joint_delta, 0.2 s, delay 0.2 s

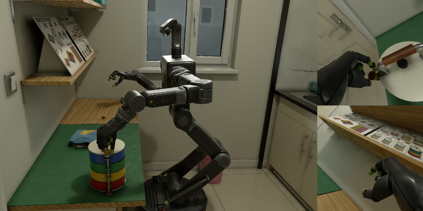R joints -5 29 34 121 100 -55 -48, 421 -318 240, 67 47 -57, 47 33 82, 26, tips 15 18 124, 15 75 125, 7 43 74, -10 40 66, -22 39 59. L joints 71 99 -71 82 95 -51 -2, 385 672 203, 0 0 -100, -96 -26 0, 3, tips -2 -34 125, 31 -60 125, 7 -44 70, -10 -41 62, -22 -40 56. Torso joints 271. Base. Camera 305 1635 700, -11 -94 -31, -99 11 3

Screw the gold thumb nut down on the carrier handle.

R500500500500500500500501t500500500i500500500m500500499r500500500l500500499 L500500500500500500500514t518509500i483491500m500500500r500500500l500500500 B500500500
